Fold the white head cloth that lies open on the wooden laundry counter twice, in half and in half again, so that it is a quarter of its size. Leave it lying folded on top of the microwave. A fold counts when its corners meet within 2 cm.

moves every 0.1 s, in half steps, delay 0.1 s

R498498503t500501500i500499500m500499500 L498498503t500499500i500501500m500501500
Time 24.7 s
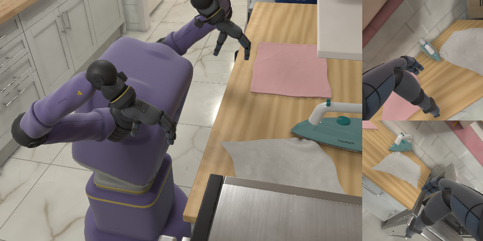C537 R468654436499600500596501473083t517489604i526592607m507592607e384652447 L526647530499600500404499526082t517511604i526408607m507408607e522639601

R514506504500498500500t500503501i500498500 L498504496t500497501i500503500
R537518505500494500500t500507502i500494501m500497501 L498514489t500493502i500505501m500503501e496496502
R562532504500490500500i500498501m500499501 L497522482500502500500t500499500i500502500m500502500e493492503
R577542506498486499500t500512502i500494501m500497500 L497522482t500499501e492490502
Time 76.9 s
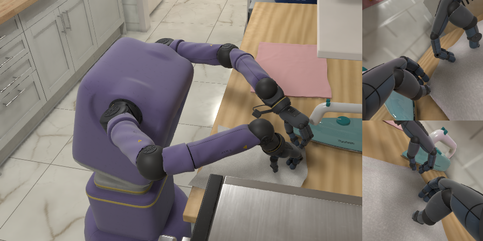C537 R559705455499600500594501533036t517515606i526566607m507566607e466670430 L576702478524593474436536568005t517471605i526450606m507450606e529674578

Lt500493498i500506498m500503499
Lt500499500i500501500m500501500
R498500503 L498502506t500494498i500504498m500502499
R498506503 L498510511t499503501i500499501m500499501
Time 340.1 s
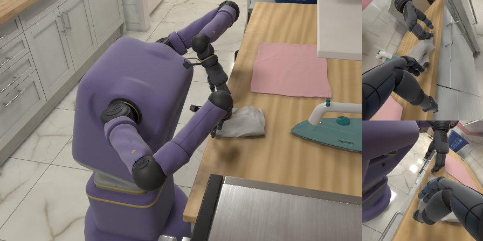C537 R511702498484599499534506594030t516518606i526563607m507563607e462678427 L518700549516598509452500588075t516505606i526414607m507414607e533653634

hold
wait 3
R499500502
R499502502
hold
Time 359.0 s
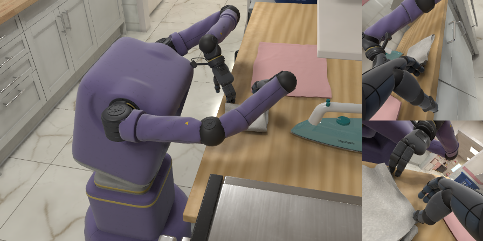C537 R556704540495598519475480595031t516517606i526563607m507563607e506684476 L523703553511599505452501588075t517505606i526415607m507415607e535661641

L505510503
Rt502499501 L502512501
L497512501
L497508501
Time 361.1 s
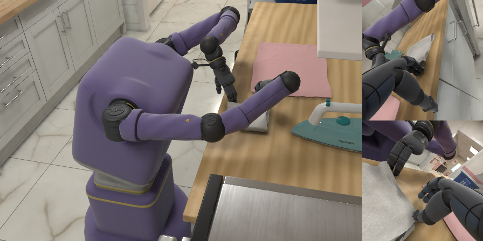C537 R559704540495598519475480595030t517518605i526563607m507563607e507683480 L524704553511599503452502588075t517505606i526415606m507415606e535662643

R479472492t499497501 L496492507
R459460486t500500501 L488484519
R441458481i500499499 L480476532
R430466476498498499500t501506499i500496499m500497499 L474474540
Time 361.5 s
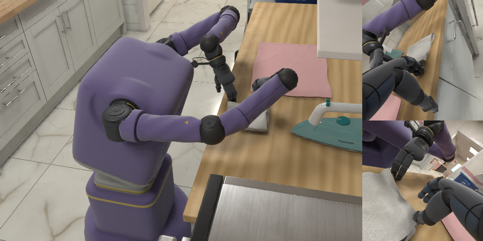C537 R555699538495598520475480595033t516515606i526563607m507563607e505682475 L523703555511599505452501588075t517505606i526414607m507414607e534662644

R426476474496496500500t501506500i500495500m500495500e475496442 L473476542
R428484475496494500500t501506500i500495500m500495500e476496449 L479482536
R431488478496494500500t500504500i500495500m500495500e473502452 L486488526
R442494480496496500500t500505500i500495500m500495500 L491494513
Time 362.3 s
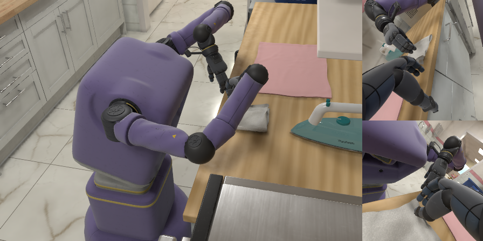C537 R530693530496599514470485594011t517526606i526553606m507553606e496682455 L518698566511599505452501588075t517505606i526414607m507414607e530660654

Rt500503499i500498499m500499500
Rt500499500i500502500m500502500 L502496501
R496500500496504500500 L524488503
R494500498489510498500t500495501i500505501m500505501 L550478503502502501500
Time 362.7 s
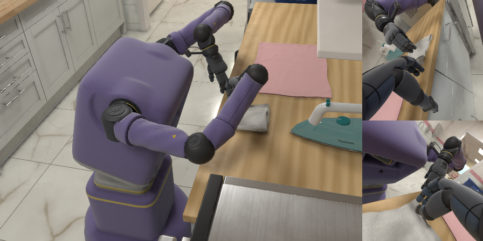C537 R530693530495599514470485594008t517529605i526552606m507552606e496682455 L518698566511599505452501588075t517505606i526414607m507414607e529661655

R492500497488512497500 L569476496502510501500
R489500498487510499500t500495500i500504500m500504500 L577476487503518502500e510518499
R492500497485512498500i500503500m500503500 L567484476505526503500e515512481
R491500499485512498500t500495500i500504500m500504500 L546490468505532503500
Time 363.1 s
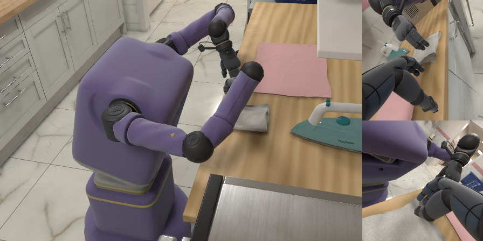C537 R529694529497600504478495597017t517524606i526557607m507557607e495678454 L534693564509599506461498592075t517505606i526414607m507414607e531664655

R490502496487512499500i500503500m500503500 L535496463505536503500
R490502496488512497500t500495500i500505500m500505500 L529496462503536502500
R490504496486512496500 L526498462505536503500
R489504498485512498500t500495500i500504500m500504500 L526500462505536503500
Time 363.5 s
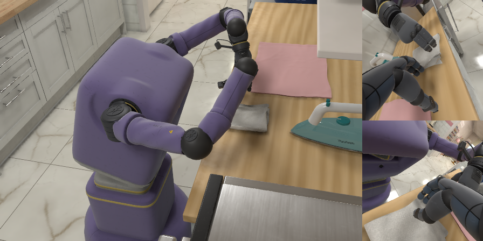C537 R527695528499600494487506599027t517519606i526562607m507562607e494675453 L542692556508599507487494599075t517505606i526414607m507414607e536667645

R492504497487512499500t500496500i500503500m500503500 L527504461504536505500
R492504497488512497500i500503500m500503500 L529510459504534505500
R494506498489508498500t500498500 L523516460503526502500
R494508501494504498500 L515518465503518499500
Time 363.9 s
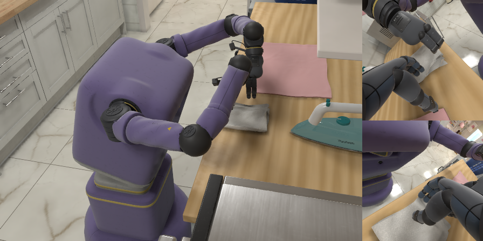C537 R526696527500599485495515599034t517515606i526565607m507565607e493672453 L548694548506599508511491599075t517505606i526414607m507414607e539670636

R494508501496504500500t500499500 L509520470502510501500
R496508500496504500500e498498499 L505522477
Re498498499 L500514488
R497500501
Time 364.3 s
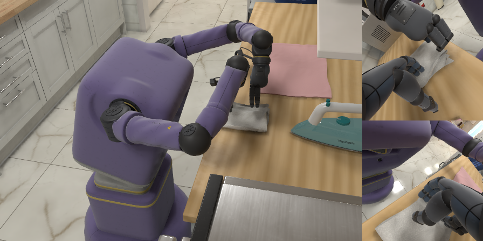C537 R526698527500598481499519598036t517514606i526566607m507566607e493671453 L550699542505599510520490597075t517505606i526414607m507414607e541672628

L497498501
hold
L497498501
L497508501
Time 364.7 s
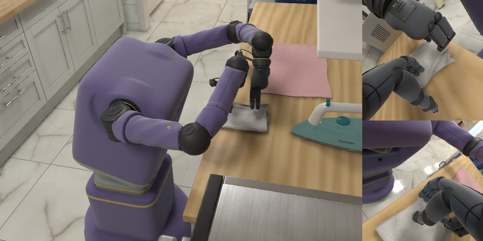C537 R526699527500598480499520598036t517514606i526566607m507566607e493671453 L550699541506599509519490598075t517505606i526414607m507414607e541673628

L497514501
hold
L499498502
R497496501
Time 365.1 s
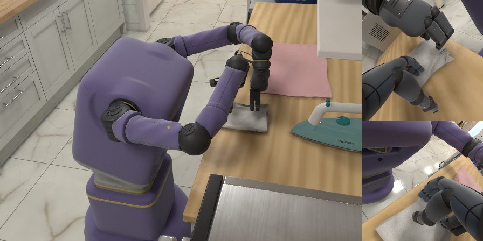C537 R526699527500598480499520598036t517514606i526566607m507566607e493671453 L550701541505599509519490598075t517505606i526414607m507414607e541674628

L497500501
L497502501
hold
hold
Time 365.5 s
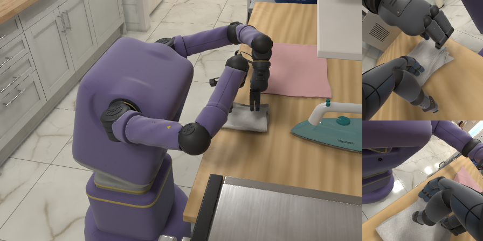C537 R526698527500598480499520598036t517514606i526566607m507566607e493671453 L550702541506599509519490598075t517505606i526414607m507414607e541674628

L497500501
L497502501
L497504501
L497504501
hold
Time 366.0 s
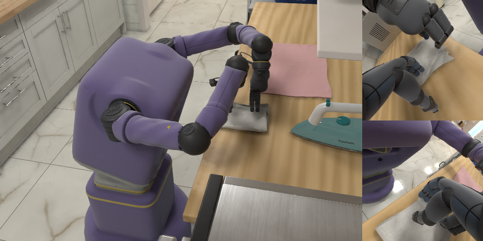C537 R526698527500598480499520598036t517514606i526566607m507566607e493671453 L550702541506599509519490598075t517505606i526414607m507414607e541675628

hold
R499506502
R498514503
R497514508
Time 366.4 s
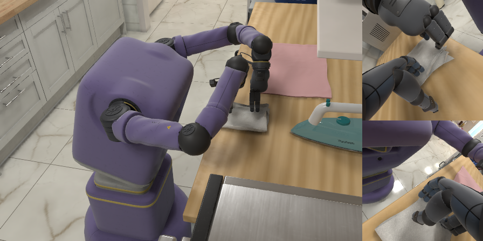C537 R526700527500598480499520598036t517514606i526566607m507566607e493672453 L550702541505599508519491598075t517505606i526415607m507415607e541675629

R499508513
R498504518
R497502519
R497498519
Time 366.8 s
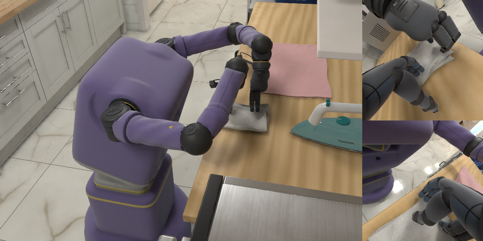C537 R525702531500598480499520598036t517514606i526566607m507566607e494673455 L550702541505599508519491598075t517505606i526415607m507415607e541675629

R497498519
R498498518
R498498515
R498496511
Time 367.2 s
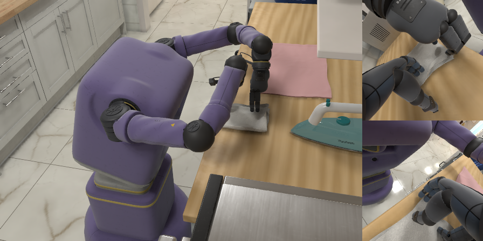C537 R525702534500598480499520598036t517514606i526566607m507566607e496672458 L550702541505599508519491598075t517505606i526415607m507415607e541675629

hold
hold
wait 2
R498500499503500499500
R497504498512500500500
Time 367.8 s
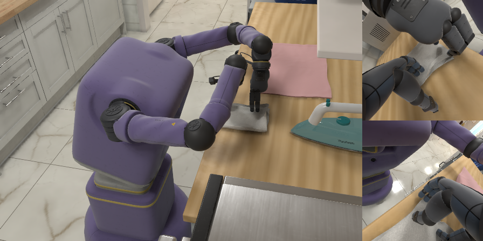C537 R526702535500598481499519598036t517514606i526566607m507566607e496672459 L550702541505599508519491598075t517505606i526415607m507415607e541675629

R496508495521500501500
R498510496526500500500
R498506496524500499500
R498502496514502500500
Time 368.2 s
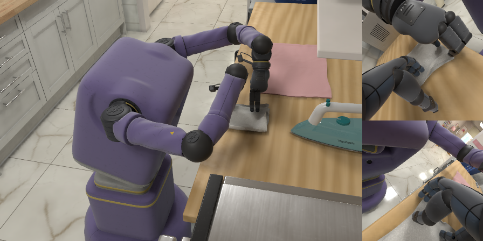C537 R525704535500600496499504600036t517514606i526566607m507566607e494678454 L550702541505599508519491598075t517505606i526415607m507415607e541675629

R498500499
R499500502 L499502502
R499502502
hold
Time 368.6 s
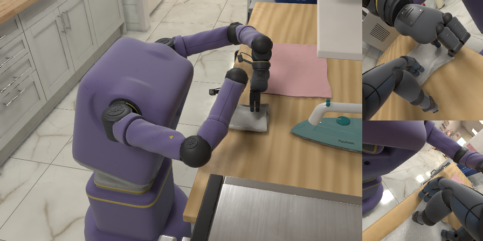C537 R525705535500600500500500600036t517514606i526566607m507566607e493681451 L550702541505599508519491598075t517505606i526415607m507415607e541675629

hold
L501484513i500500499
L503470525
Rm500501500 L503462544i500500499
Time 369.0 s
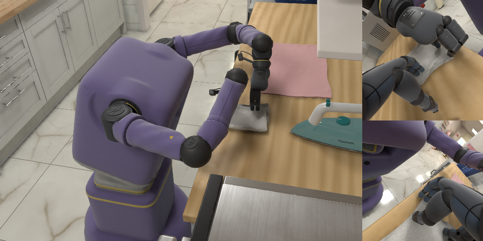C537 R525705535500600500500500600036t517514606i526566607m507566607e493681451 L551701543505599509519490598075t517505606i526415606m507415606e541674629

L499464561i500500501
Rt500499500 L491468577i500500501
L479472581e481496571
L457482579e476500575
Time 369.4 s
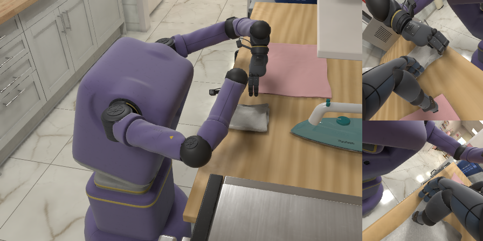C537 R525705535500600500500500600037t517514606i526566607m507566607e493681451 L549693559506599509519490598075t517505606i526414607m507414607e538672644

L437490569e473502573
L427496558500492500500
L426498545498484499500
L435500527497476498500
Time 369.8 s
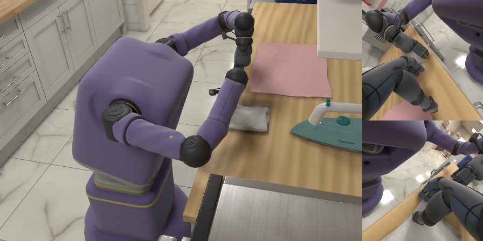C537 R525705535500600500500500600037t517514606i526566607m507566607e493681451 L537692571506599509515490598075t517505606i526414607m507414607e533672656

L449502510495468497500
L458504499495466497500
L463504495495466497500
L465504495497464498500
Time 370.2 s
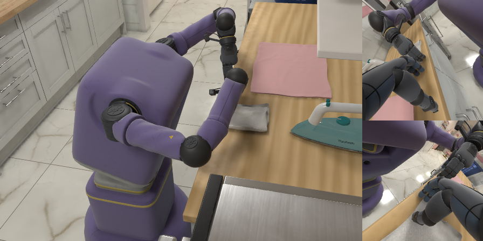C537 R525705535500600500500500600037t517514606i526566607m507566607e493681451 L525694573507599507488494599075t517505606i526414607m507414607e528670663

Rt501500500 L465502495495464497500
L465502495495466497500e496476495
L465504495495466497500e496472491
L470504495497470498500e500474486
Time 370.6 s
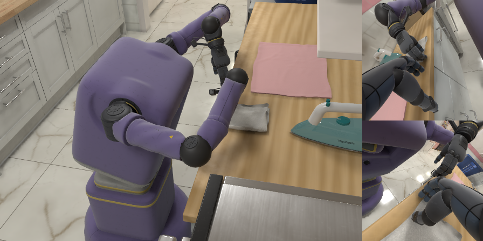C537 R525705535500600500500500600037t517514606i526566607m507566607e493681451 L519695573508599506465497594075t517505606i526414607m507414607e527666663

L477502495498478499500
Rt500501500 L486498496498488499500
L493498500
Rm500501499
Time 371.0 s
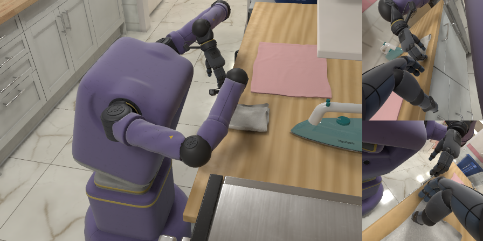C537 R525705535500600500500500600037t517514606i526566607m507566607e493681451 L516696572509599505452499588075t517505606i526414607m507414607e527661660

hold
Rt499500500
R497500501m500501500
R497502501498500499500
R497504501
hold
